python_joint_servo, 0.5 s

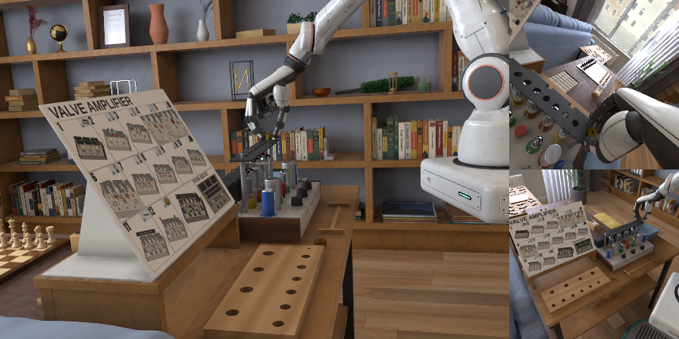R joints 52 17 108 33 39 -80, 502 -402 993, 0 2 -100, 97 -24 0, 16, tips 22 48 176, 34 85 178, 8 85 177, -14 60 80, -31 59 72. Torso joints 533. Base. Camera 700 1028 1178, -10 -97 -20, -99 12 -6
arm.servo_j([0.911, 0.288, 1.876, 0.583, 0.684, -1.399])
arm.gripper.move(0.016)
arm.move_thumb(0.022, 0.048, 0.176)
arm.move_index(0.034, 0.085, 0.178)
arm.move_middle(0.008, 0.085, 0.177)
arm.move_ring(-0.014, 0.060, 0.080)
arm.move_little(-0.031, 0.059, 0.072)
torso.move(0.533)
base.move(0.000, 0.000, 0.000)

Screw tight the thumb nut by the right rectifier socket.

arm.servo_j([0.824, 0.214, 1.975, 0.323, 0.401, -0.691])
arm.gripper.move(0.001)
arm.move_thumb(0.024, 0.075, 0.166)
arm.move_index(0.031, 0.074, 0.173)
arm.move_middle(0.008, 0.074, 0.172)
arm.move_ring(-0.015, 0.060, 0.080)
arm.move_little(-0.030, 0.059, 0.073)
